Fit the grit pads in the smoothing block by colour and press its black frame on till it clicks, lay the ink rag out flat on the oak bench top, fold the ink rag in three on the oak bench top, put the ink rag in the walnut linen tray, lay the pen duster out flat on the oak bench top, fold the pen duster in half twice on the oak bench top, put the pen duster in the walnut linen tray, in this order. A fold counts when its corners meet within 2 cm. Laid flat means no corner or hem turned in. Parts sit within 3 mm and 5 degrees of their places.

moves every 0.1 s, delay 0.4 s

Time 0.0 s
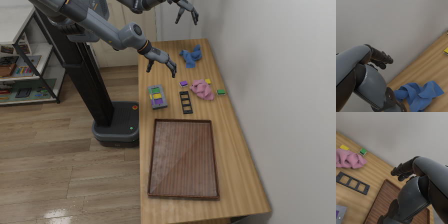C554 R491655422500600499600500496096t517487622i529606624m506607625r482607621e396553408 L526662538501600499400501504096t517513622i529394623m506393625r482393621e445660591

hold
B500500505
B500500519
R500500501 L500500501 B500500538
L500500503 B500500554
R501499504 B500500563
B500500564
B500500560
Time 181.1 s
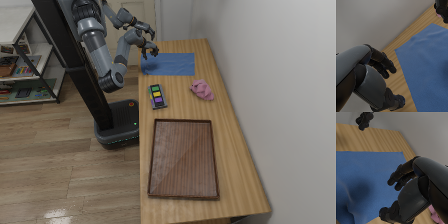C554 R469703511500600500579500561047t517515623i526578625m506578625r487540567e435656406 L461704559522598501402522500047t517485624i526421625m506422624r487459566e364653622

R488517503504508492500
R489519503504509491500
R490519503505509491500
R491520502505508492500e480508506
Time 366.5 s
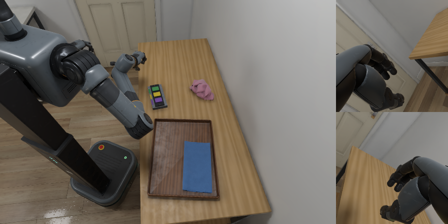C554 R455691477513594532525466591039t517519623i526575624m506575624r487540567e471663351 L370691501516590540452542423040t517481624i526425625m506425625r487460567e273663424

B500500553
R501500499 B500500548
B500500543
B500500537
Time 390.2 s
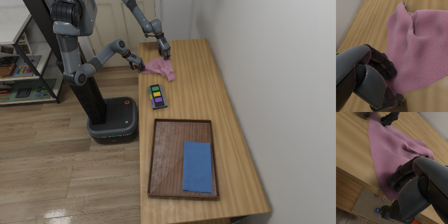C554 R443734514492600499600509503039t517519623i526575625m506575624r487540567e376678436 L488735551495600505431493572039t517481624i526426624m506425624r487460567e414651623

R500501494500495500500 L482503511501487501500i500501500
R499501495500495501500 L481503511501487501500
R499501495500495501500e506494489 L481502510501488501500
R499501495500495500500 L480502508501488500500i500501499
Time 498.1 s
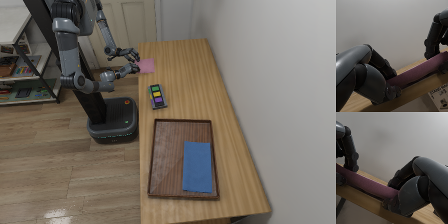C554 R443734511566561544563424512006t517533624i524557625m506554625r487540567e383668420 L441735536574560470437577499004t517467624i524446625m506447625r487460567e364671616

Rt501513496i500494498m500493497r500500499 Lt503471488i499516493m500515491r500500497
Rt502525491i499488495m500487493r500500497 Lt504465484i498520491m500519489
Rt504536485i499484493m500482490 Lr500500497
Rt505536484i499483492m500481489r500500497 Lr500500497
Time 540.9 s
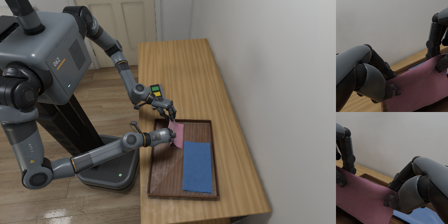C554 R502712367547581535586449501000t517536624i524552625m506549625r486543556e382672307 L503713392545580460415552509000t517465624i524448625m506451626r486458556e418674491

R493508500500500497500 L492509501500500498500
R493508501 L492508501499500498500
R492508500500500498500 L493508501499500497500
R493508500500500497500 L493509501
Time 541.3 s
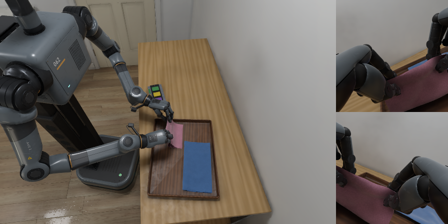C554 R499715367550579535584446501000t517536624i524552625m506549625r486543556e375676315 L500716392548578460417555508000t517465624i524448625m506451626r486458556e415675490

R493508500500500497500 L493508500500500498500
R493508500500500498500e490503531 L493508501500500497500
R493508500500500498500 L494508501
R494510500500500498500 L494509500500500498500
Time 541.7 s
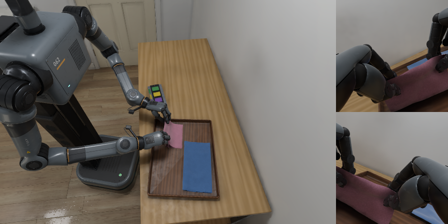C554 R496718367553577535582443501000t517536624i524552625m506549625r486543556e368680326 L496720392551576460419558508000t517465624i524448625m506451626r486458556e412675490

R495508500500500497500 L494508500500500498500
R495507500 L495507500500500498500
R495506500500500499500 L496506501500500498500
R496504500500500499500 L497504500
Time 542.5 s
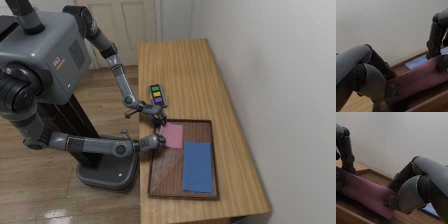C554 R491725367558574535578438501000t517536624i524552625m506549625r486543556e362681348 L492726392556573460423563508000t517465624i524448625m506451626r486458556e411676489

L500500500
R499500500500500500500
hold
hold
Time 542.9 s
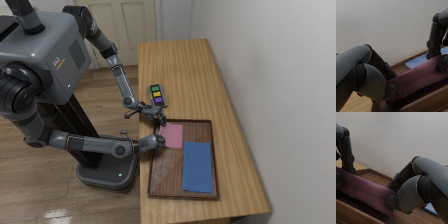C554 R490726367558573535578437501000t517536624i524552625m506549625r486543556e361681350 L491727393556572460423564508000t517465624i524448625m506451626r486458556e411676489

hold
R499500499 L499500500
R498500499 L498500500
R497501500 L496501501500500499500
R496501500500500499500 L495501501
R495501500 L496501501500500499500
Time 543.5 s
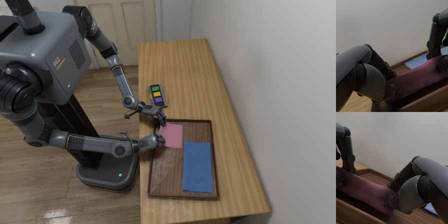C554 R490726367559573534578437502000t517536624i524552625m506549625r486543556e361681351 L491727393556572460423564508000t517465624i524448625m506451626r486458556e411676489

R496501500 L496500500
R497500500500500499500 L496501500
R497500500 L497501500
hold
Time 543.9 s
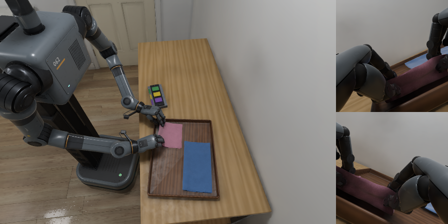C554 R489726367559573534577437502000t517536624i524552625m506549625r486543556e360681352 L490727393557572460424564508000t517465624i524448625m506451626r486458556e410676489

R499500500 L499500500
hold
hold
hold
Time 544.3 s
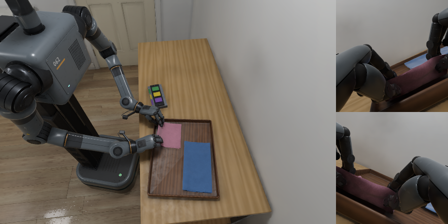C554 R487726367560572534577436501000t517536624i524552625m506549625r486543556e359680354 L488728393557572460424565508000t517465624i524448625m506451626r486458556e410676490

R503497500t503529487i499487494m500488492r500499501 L503497500t503470487i499516493m500512491r500500501
R506495500t501509495i500504500m500506498r500498504 L506494500t501490496i500499499m500494498r500501505
R508494500t500485499i502521500m500525500r500498507 L508493500t500515500i502481501m500479501r500502508
R507494500t500475500i502525500m500530500r500500507 L508494499t499525500i503473499m500471500r500500507
R506494500t499473501i502520499m500524500r500500506 L506495499t499526500i502475499m500476499r500500506
R505495500t499485500i501513499r500499504 L505495499500500499500t500513499r500501504
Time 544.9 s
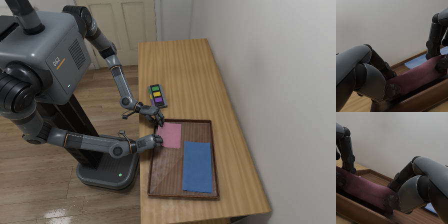C554 R488726367560572534577436501000t517537624i524552625m506549625r486543557e359680354 L489727393557571460424565508000t517465624i524448626m506450625r486458557e410676490

R503497499t500496500i501506500m500504500 L503496500m500496499r500501502
R500499498i500503500 L501498502i500499500
R498499496 L499499504
R497499494 L498499506
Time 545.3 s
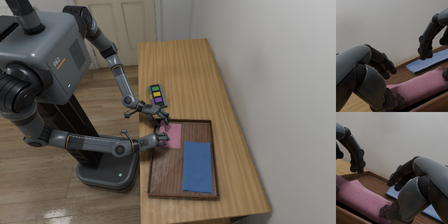C554 R491723367560572534577436502047t517514624i526577625m506579624r487541565e361681351 L492725392557572460424565508049t517487624i526421625m506421625r487459566e411675490

R496498493 L497498508
R496498492 L496498509
R495497490 L495498510
R494497489 L495497511e500493512
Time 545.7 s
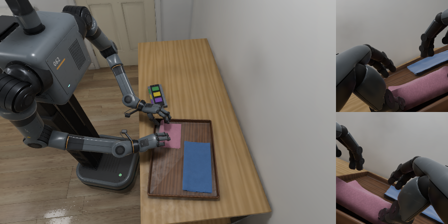C554 R491723366560572534577436502052t517513624i527581625m506581625r487540567e361681350 L492724393558571460425565508053t517488623i527419625m506419624r487460567e411675490

R492496490 L494496511
R491496491 L493495510
R491494492 L492495510
R490492492 L491493509
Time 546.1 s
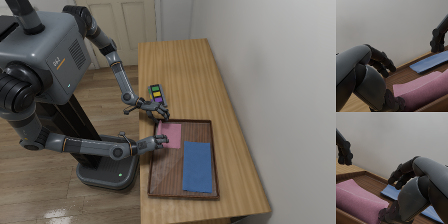C554 R489721362560572534577436502052t517513624i527581625m506581625r487540567e359681347 L490723398558571460425565508053t517488623i527419625m506419624r487460567e409673494

R489491493 L490492508
R490492495 L491492507
R494494498 L494495504
hold
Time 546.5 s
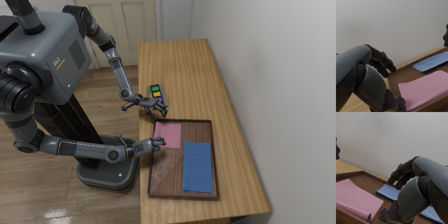C554 R485719358560572534577436502052t517513624i527581625m506581625r487540567e355679344 L487720402558571460425565508053t517488623i527419625m506419624r487460567e408670499

hold
hold
hold
R499499499t500497500i500502500m500502500 L499498500t500502500i500497500m500497500
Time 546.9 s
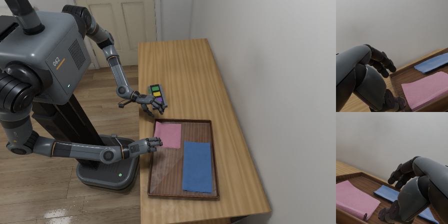C554 R482716356560572534577436502052t517513624i527581625m506581625r487540567e351677341 L484718404558571460425565508053t517488623i527419625m506419624r487460567e405668502

R498498498t500492500i501508500m500508500 L498497501500500501500t500508500i501492500m500491500
R496494496500500502500t500487500i501513500m500513500 L496494504500500502500t500513500i501487500m500486500
R494490495500500503500t500483500i501513501m500516500 L494490506500500503500t500514501i501487500m500483500
R490485493500499504500t500483498i501513500m500517500 L491486507500500504500t500517499i501487500m500483500
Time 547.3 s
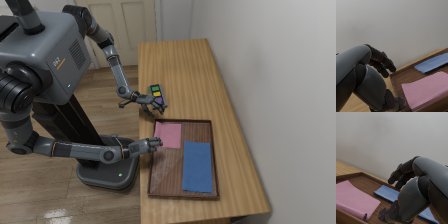C554 R482716356560572534577436502052t517513624i527581625m506581625r487540567e351677341 L484718404558571460425565508053t517488623i527419625m506419624r487460567e405668502

R488482491500500504500t500488498i501509500m500513500 L488483508500500504500t500513498i501491499m500488500
R486482491501500505500i501508498 L487482510501500505500i501494499
R485483492501500505500t500497499 L487482510501500505500t500503499i500496499
R485484492500500505500 L486484509500500505500
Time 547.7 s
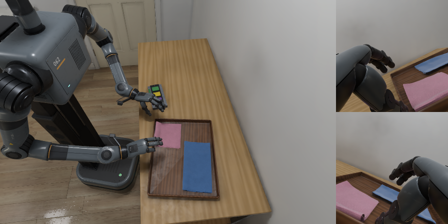C554 R480713355558574534579438502084t517496624i528596625m506597625r487540567e349676336 L482714406555573460423563508083t517503624i528404625m506402624r487460567e404667504

R484484493500500505500 L484485509500500505500
R483485494501500505500 L483485509500500505500
R481486493500500505500 L482485509500500505500e494483513
R481487494500499505500 L482487509500500505500
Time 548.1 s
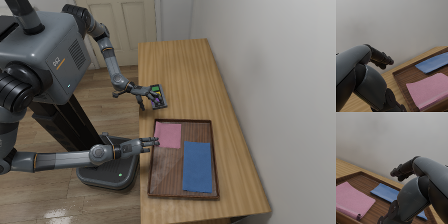C554 R474706351552578535583444501096t517488622i529604624m506607625r487540567e345667318 L476707410549577460418557508096t517513622i529396624m506393624r487460567e399661510

R481488495500499505500 L482489508501500504500
R484490496500500504500 L485491507501500504500
R487492496500500503500 L488493505500500503500
R492496498 L492496503
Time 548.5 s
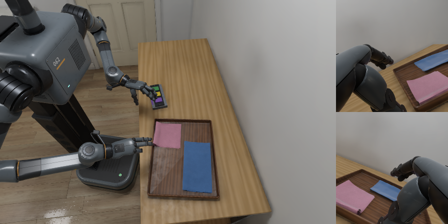C554 R466699348546582535587451501096t517487622i529605624m506607625r487540567e343654303 L468701414543581460414550508096t517513622i529396624m506393624r487460567e395655516

R496498499500500501500 L496498501500500501500
hold
hold
L500500500
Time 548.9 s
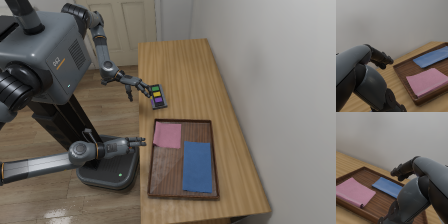C554 R459695346541584535590456502096t517487622i529605624m506607625r487540567e340643296 L461697416539583460411546509096t517513622i529395624m506393624r487460567e392648520

hold
hold
hold
hold
hold
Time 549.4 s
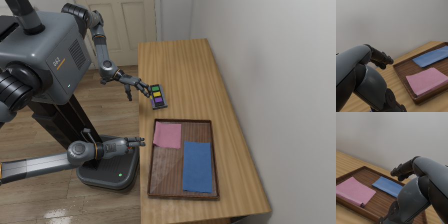C554 R458695346541584535590456502096t517487622i529605624m506607625r487540567e339641296 L461697416538583460411545509096t517513622i529395624m506393624r487460567e392648520

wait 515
Rt500510502i500496501m500496500 Lt500490502i500504501m500504500
R501501501t500516502i499491501m500491500 L501500499t500484502i499509501m500510500
R503501501t500517501i499490500m500489499 L503500498t500483501i499510500m500513500
R505501502501500501500t500512500i499491499m500489500 L505500498500500501500t500488500i499508499m500512500
R508501504501500503500t500511500i499492499m500488500e521492481 L508501496500500502500t500489500i499508499m500512500
R512501505500500503500t500513500i499489500m500488500 L511502494500500503500t500487500i499511500m500512500
R516503505500500504500t500516500i499488500m500488500 L515503492500500504500t500484500i499512500m500512500
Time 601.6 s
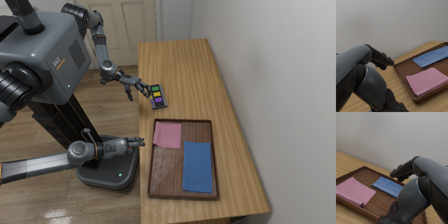C554 R458695346541584535590456502089t517496623i528599626m506603625r487540567e339642296 L461697416538583460411545509089t517504624i528401626m506398624r487460567e392648520

R519504506500500505500t500512500i499488500m500488500e543490475 L518504491501500505500i499512500m500512500
R522505508500500506500t500509500i499488500m500488500 L522505489501500506500t500491500i499512500m500512500e523514490
R526507509500500507500t500508500i499488500m500488500 L525506487500500507500t500492500i499512500m500512500
R528508509500500508500t500509500i499488500m500488500 L527508486500500508500t500491500i499512500m500512500
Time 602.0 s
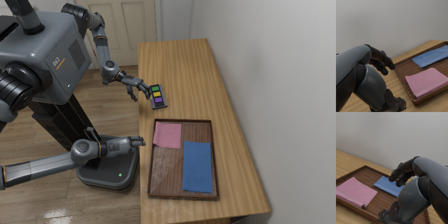C554 R462696347538585536591459501058t517512624i527587625m506587625r487540567e347640290 L464697415536584460410543509058t517488624i527413625m506414624r487460567e394651518

R529509510500500508500t500509500i499488500m500488500 L529509485501499508500t500491500i499512500m500512500
R531510511500500508500t500502499i500498499m500498499 L530510484501500508500t501493498i500505499m500503499r500500499e534511483
R532510512500500508500t501513496i499493498m500494498r500500498 L530511485501500508500t500499500i500502500m500501500r500501500
R532511512500500509500t500502500i500498500m500496500r500500501 L531511485501500509500t500498499i500503499m500502499r500501500
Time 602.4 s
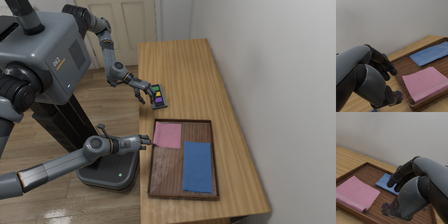C554 R471699351531588536594467501030t517526624i526571625m506572625r487540567e367637281 L473700410528587460407534509029t517475624i526429625m506429625r487460567e403657514

R531512512500500509500t501508498i500494499m500495499r500500499 L532512484500500509500t501488496i499508498m500508498r500500498
R531513512501500509500t502515494i499491497m500492496r500500497e544501509 L532514484500500509500t500499500i500502500m500503500r500499500e532503479
R531515512501500508500t500499500i500501500m500499500r500500501 L531515484501500508500t501494498i500503499m500502499r500499499
R530516511500500508500t500503499i500499500m500497500r500500499 L529516485501500508500t499506502i500497501m500498501r500500501
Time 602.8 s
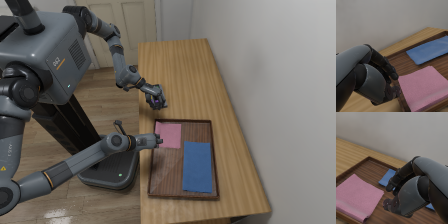C554 R484704356519591536598479501012t517534623i525562624m506564624r487540566e387638280 L485704404517591461403522509012t517466623i525438624m506437624r487460566e417662507

R527518510500500508500t499490504i500503502m500504503r500500502 L527518487500500508500t500499500i500501500m500501500
R523517508500500507500t500498501i500500501m500501500 L522518490500499507500t501493498i500504499m500505499r500500497
R518517506500500507500t499493502i500502501m500503501 L517518492500499507500t500503501i500499501m500499501r500500501e517498484
R513517504500500505500i500501500 L513518493500500505500
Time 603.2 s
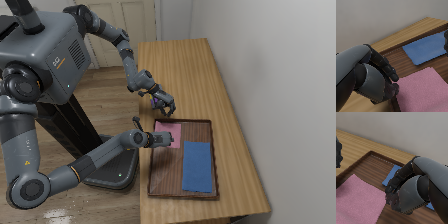C554 R497710361507593537600492501000t518544620i524556623m506556622r487540565e406640284 L498711397505592462401509509002t517461622i524443624m506442623r487459566e431664498

R509517503500500503500m500501501 L510517495501500503500
R505515503 L506515497
R504512502 L503512498
R502510501 L502509499
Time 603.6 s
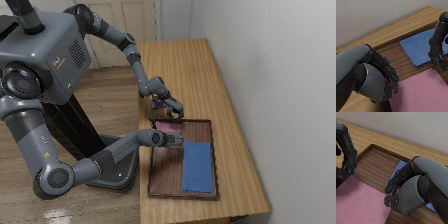C554 R506718365496593537600504501003t517538623i524558625m506558623r487540566e420641291 L508719392494592462400497509000t518459621i524444624m506445623r487460564e440664489

R501506501 L501506499
R501503500 L501503500
hold
L500500500
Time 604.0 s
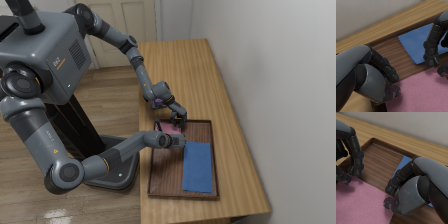C554 R509725366493593537600507501008t517535623i525559625m506559624r487540566e423643295 L511726390491592463401494509008t517465623i525441625m506441625r487460567e442665485

hold
R500500500
hold
hold
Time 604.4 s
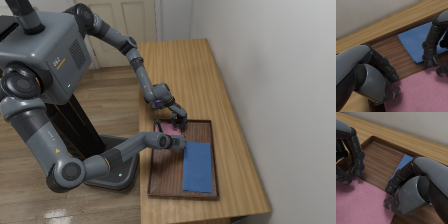C554 R510726366493593537600507501008t517535623i525559625m506559624r487540566e424645296 L512727390491592462401494509008t517465623i525441625m506441625r487460567e442665484

R500501500 L500502500
R501503500 L500504500
R501506500 L500505500
R501508501 L500506499
R501508500e503502503 L499508499
R501507500 L499508500
R501506500 L500506500
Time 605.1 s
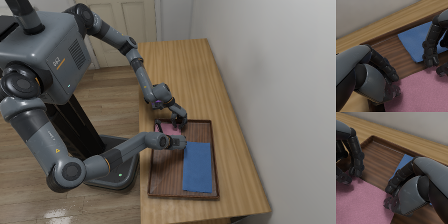C554 R510727366493593537600507501008t517535623i525559625m506559624r487540566e424645297 L512728390491592462401494509008t517465623i525441625m506441625r487460567e441666484

R500505500 L500505500
R500503500 L500504500
R500502500
L499502500
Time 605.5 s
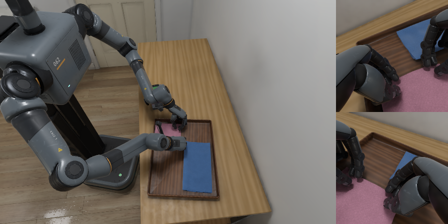C554 R511730366493593537600507501008t517535623i525559625m506559624r487540566e425646298 L512731390491592462401494509008t517465623i525441625m506441625r487460567e441667483

L498502500
R498501500 L497502501m500499501
R496501500 L496502501
R495501500m500501501 L495502500m500498501
